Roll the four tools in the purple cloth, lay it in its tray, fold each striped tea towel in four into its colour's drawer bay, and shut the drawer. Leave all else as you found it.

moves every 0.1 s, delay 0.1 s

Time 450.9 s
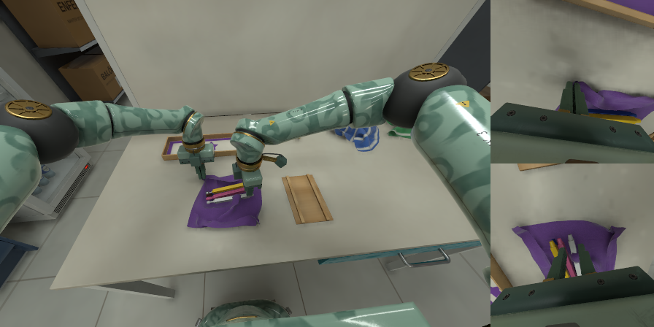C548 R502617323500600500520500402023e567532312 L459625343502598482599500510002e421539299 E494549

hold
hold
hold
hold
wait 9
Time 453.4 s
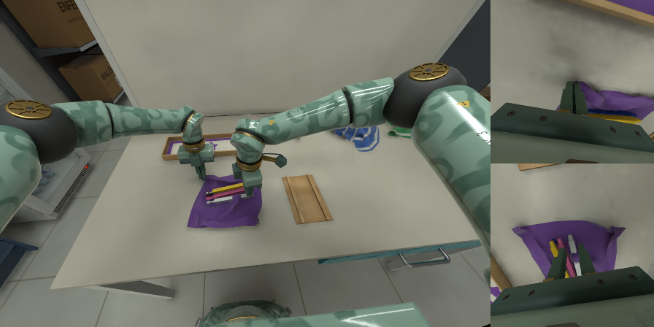C548 R502617323500600500520500402023e567532312 L459625343502598482599500510002e421539299 E494549

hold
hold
R500502500500500500503
R500504500
R501507499501500500495
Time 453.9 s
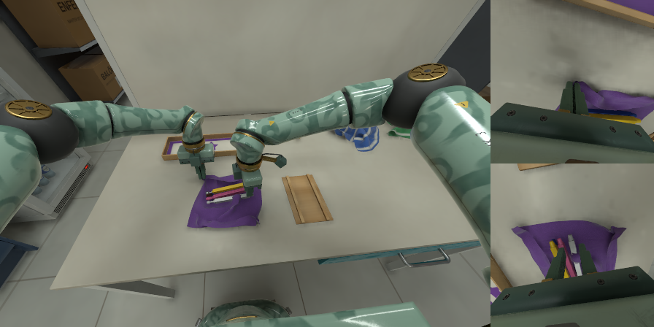C548 R502618323500600500520500402026e567532312 L459625343502598482599500510002e421539299 E494549

R501508498
R502509498
R502509499500501500500
R501507500
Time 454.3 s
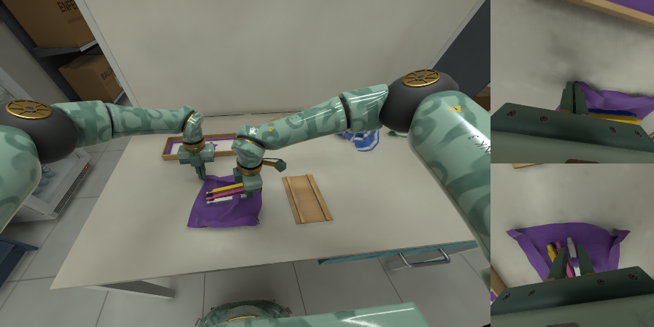C548 R502622323500600500519500402021e567535313 L459625343502598482599500510002e421539299 E494549

R501505499
hold
hold
hold
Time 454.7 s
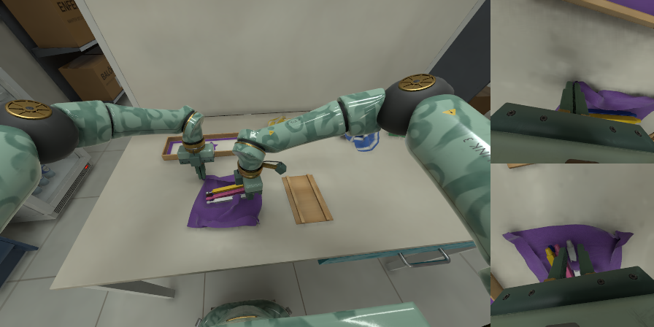C548 R503623323500600500519500402021e567536313 L459625343502598482599500510002e421539299 E494549

hold
hold
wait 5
R500500500
R500501500
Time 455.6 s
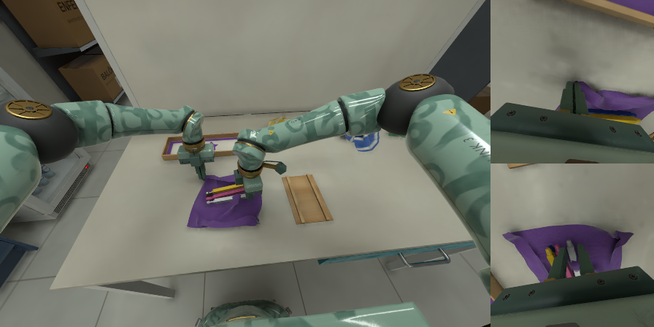C548 R503623323500600500519500402021e567536313 L459625343502598482599500510002e421539299 E494549

R500502499
R500503499
R500503500
R500503501
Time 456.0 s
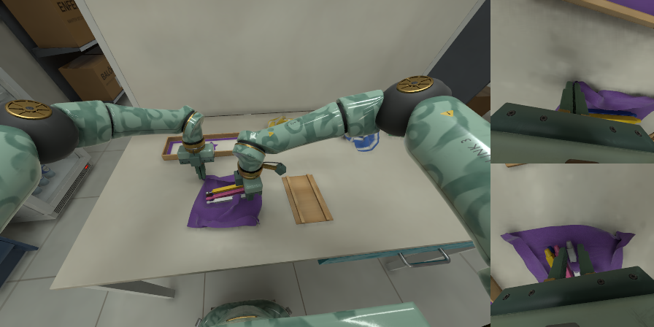C548 R503624323500600500519500402021e567536313 L459625343502598482599500510002e421539299 E494549

R500503500
R500503500
hold
R500501499
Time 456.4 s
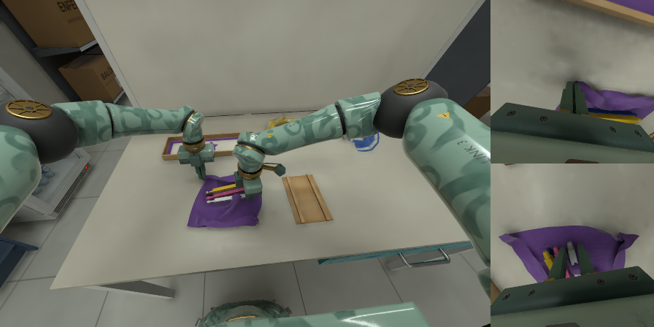C548 R503626323500600500519500402021e566537313 L459625343502598482599500510002e421539299 E494549

hold
hold
hold
R500500500501499500489
R500501500501499500479
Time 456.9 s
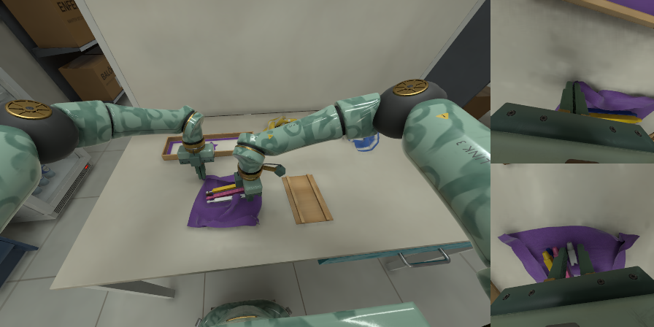C548 R503626323500600500519500402016e566537313 L459625343502598482599500510002e421539299 E494549

R500502500
hold
R500502499
hold
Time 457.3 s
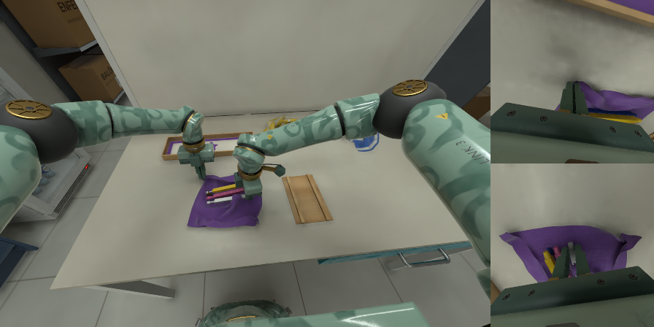C548 R503626324499600501520501402012e566538313 L459625343502598482599500510002e421539299 E494549

hold
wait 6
R500501499
R499500499499500499500
R499498499
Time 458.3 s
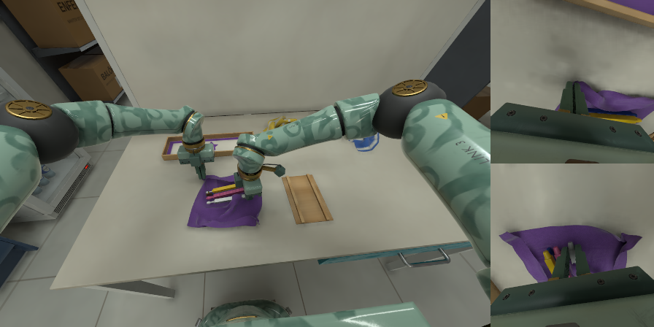C548 R502626323500600501520501402012e566538313 L459625343502598482599500510002e421539299 E494549

R500497499
R500495499
R500494499
R499494499
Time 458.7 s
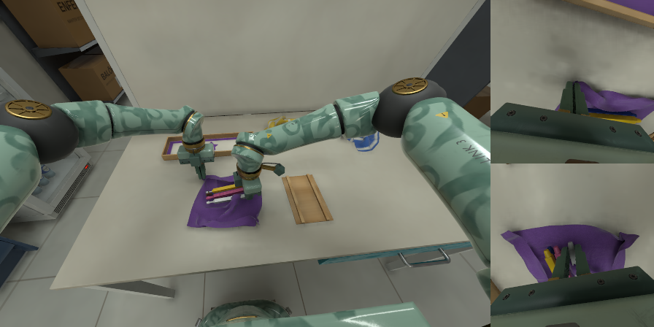C548 R502625323500600500520500402012e565536313 L459625343502598482599500510002e421539299 E494549

R499494498
R500494498
R500494498
R500495499499501500500
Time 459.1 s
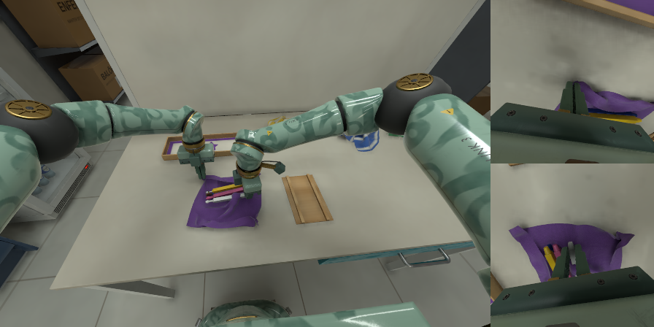C548 R502622323500600500520500402012e566535313 L459625343502598482599500510002e421539299 E494549

R500496499
R500497500
hold
hold
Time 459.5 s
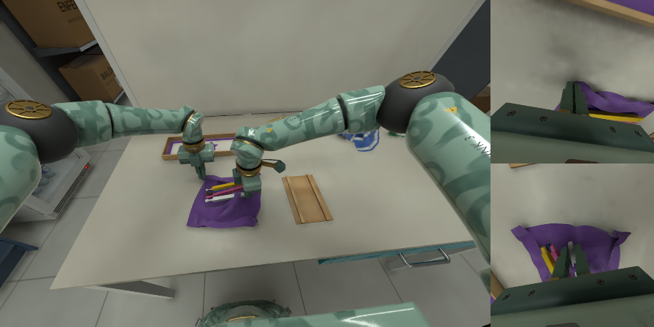C548 R502621323501600500519499402012e566535313 L459625343502598482599500510002e421539299 E494549

R500499499
hold
hold
hold
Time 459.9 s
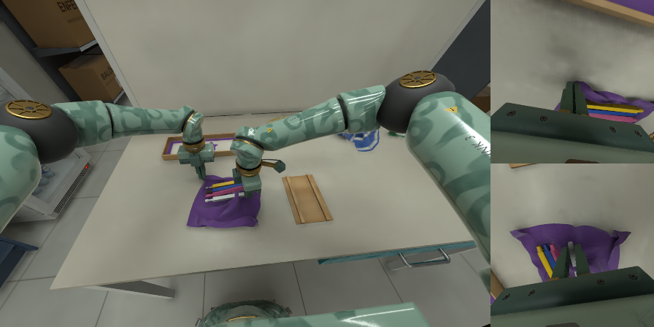C548 R502621322501600500519500402012e566534313 L459625343502598482599500510002e421539299 E494549

hold
R500501500
R500503499
R500505499
R501505500501499501500
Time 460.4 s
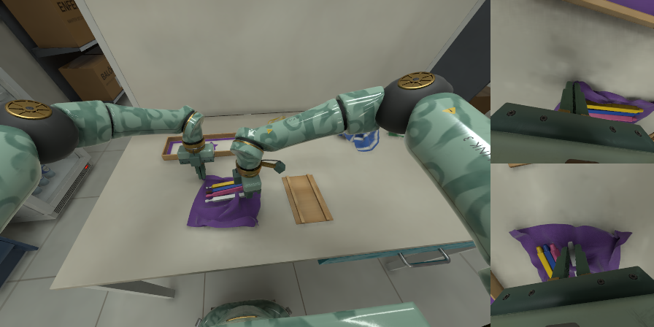C548 R502623322500600500519500402012e566535313 L459625343502598482599500510002e421539299 E494549

R501506500
R501506499
R500504500
R501502500e499499500
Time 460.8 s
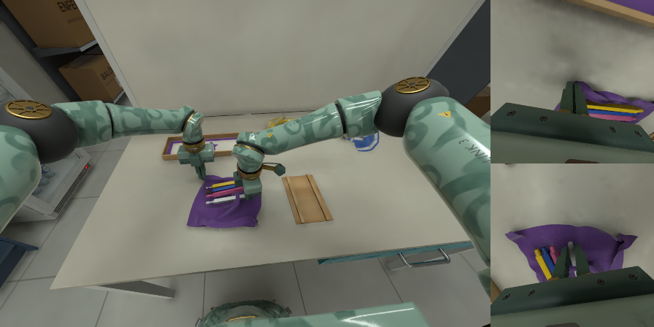C548 R502625323500600500520500402012e566537313 L459625343502598482599500510002e421539299 E494549

R502501500e500498500
R503500500e503498500
R506500500
R508500501
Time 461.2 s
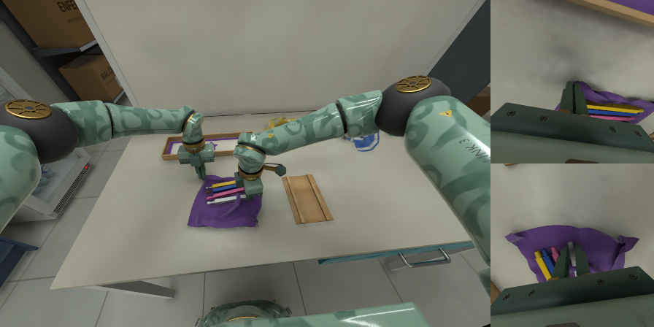C548 R504625323500600500520501402012e567536313 L459625343502598482599500510002e421538299 E494549

R509499502
R510499501
R511500501
R511500502
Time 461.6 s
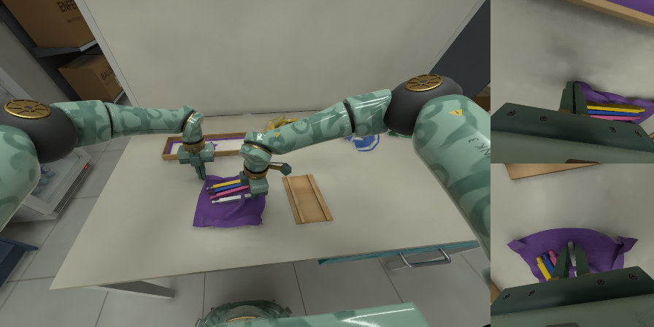C548 R508625324500600500520501402012e571535312 L459625343502598482599499510002e421538299 E494549

R511499502
R512499502
R512499502
R511499502
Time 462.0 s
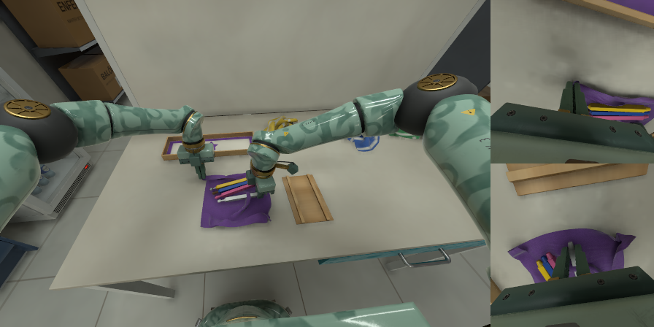C548 R513625325499600500520501402012e575535311 L459625343502598482599499510002e421538299 E494549

R509499501
R507500501
R506500501
R504500500
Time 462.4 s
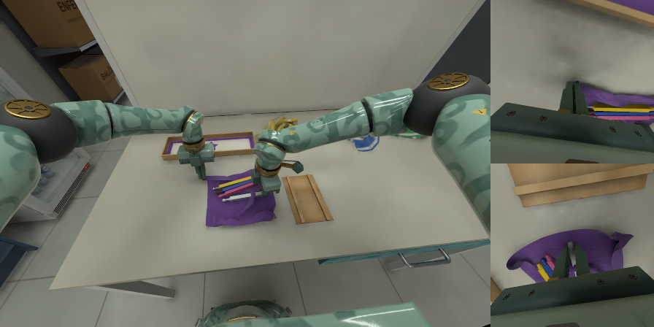C548 R516625325499600500520501402012e577535311 L459625343502598482599499510002e421538299 E494549

hold
hold
hold
hold
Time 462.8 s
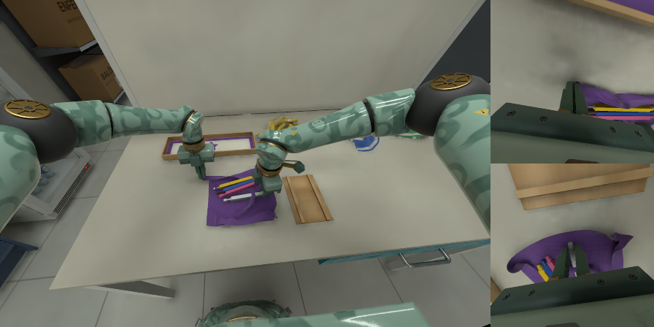C548 R516625325500600500520501402012e578535311 L459625343502598482599499510002e421538299 E494549

hold
hold
hold
hold
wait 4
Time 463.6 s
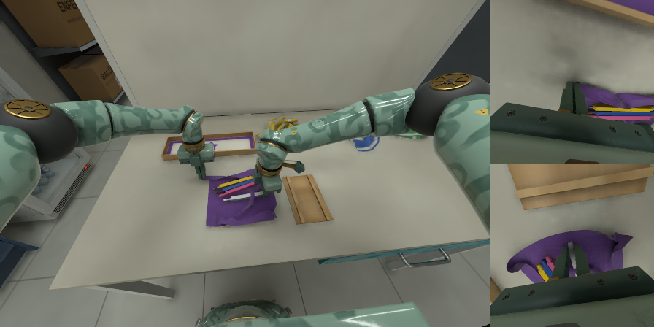C548 R516625325500600500520501402012e578535311 L459625343502598482599499510002e421538299 E494549

hold
hold
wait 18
L499500499500500500509
L498499499501500500518
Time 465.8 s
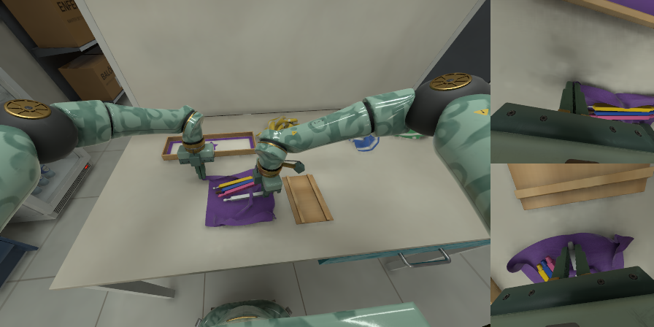C548 R516625325500600500520501402012e578535311 L459625343502598482599499510002e421538299 E494549

L497499500
L497498500
L497495499501501500500
L496490498503501500500
